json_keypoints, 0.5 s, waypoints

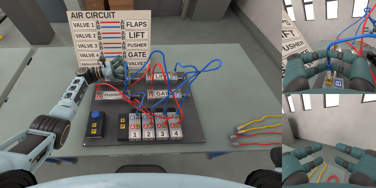R 278 -620 997, 48 -87 0, -87 -48 0, 26, tips 18 -21 109, 19 21 109, -19 21 109, -19 -21 109. L 593 56 938, 25 -97 7, -97 -25 -2, 0, tips 19 4 107, 19 -8 107, -19 -10 108, -19 11 110. Base. Head 0 57. Camera 121 -1 1411, 54 0 -84, 0 -100 0
{"right": {"points": [219.5, -515.4, 997.5, 297.9, -609.2, 997.2, 257.4, -631.6, 997.4], "thumb": [18.5, -21.2, 109.1], "index": [18.6, 21.3, 109.0], "middle": [-18.6, 21.4, 109.0], "ring": [-18.6, -21.5, 108.9]}, "left": {"points": [563.2, 171.7, 929.7, 582.9, 53.2, 937.6, 602.3, 58.1, 938.1], "thumb": [18.6, 4.1, 107.1], "index": [18.6, -8.0, 106.6], "middle": [-18.6, -10.1, 108.5], "ring": [-18.6, 11.0, 109.8]}, "base": [0.0, 0.0, 0.000], "head": [0.000, 0.997]}

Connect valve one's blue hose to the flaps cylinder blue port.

{"right": {"points": [219.5, -515.3, 997.7, 297.8, -609.1, 997.5, 257.4, -631.4, 997.7], "thumb": [18.5, -21.2, 109.2], "index": [18.6, 21.6, 108.8], "middle": [-18.6, 22.0, 109.2], "ring": [-18.6, -21.2, 108.8]}, "left": {"points": [561.4, 173.4, 927.1, 581.1, 54.9, 935.2, 600.5, 59.8, 935.7], "thumb": [18.6, -1.8, 102.4], "index": [18.6, 1.1, 99.4], "middle": [-18.6, 4.6, 97.5], "ring": [-18.6, -5.0, 97.4]}, "base": [0.1, -0.1, 0.000], "head": [-0.002, 0.996]}
